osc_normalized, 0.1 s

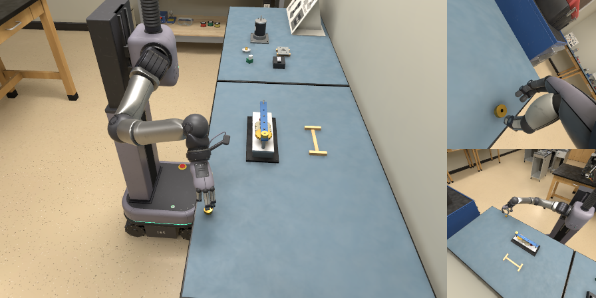R 325 -633 62, 0 0 -100, 27 -96 0, 36, tips 12 15 104, 20 64 106, 6 64 105, -8 34 55. Base. Camera 412 -1222 770, -6 75 -66, 100 8 0

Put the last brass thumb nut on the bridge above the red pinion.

[0.002, -0.003, -0.045, 0.000, 0.000, 0.000, 0.10, 0.000, 0.000, 0.000, 0.000, 0.000, 0.000, 0.000, 0.000, 0.000, 0.000, 0.000, 0.000, 0.000, 0.000, 0.000]
